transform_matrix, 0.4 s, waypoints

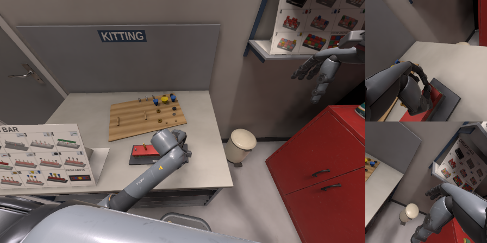R 521 -295 1266, 0 0 -100, 100 0 0, 96, tips 17 -13 122, 29 106 123, 6 107 125, -18 107 121. L 442 82 924, -1 -1 -100, -99 15 1, 6, tips 17 -29 108, 25 -59 108, 6 -44 65, -13 -41 58. Base. Head 10 50. Camera 126 13 1500, 63 11 -77, 17 -98 0
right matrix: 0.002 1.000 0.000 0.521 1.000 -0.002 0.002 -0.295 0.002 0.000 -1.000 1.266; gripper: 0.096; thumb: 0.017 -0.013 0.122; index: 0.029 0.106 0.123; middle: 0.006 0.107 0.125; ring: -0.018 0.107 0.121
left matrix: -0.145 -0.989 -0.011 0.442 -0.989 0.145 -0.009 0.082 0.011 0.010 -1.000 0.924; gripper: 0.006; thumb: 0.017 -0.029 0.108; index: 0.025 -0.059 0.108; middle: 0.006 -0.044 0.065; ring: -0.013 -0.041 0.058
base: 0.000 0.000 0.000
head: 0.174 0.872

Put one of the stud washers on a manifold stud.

right matrix: 0.002 1.000 0.000 0.520 1.000 -0.002 0.002 -0.295 0.002 0.000 -1.000 1.266
left matrix: -0.145 -0.989 -0.011 0.444 -0.989 0.145 -0.009 0.084 0.011 0.009 -1.000 0.922; gripper: 0.000; thumb: 0.018 -0.031 0.106; index: 0.025 -0.057 0.107; middle: 0.006 -0.044 0.066; ring: -0.013 -0.040 0.059
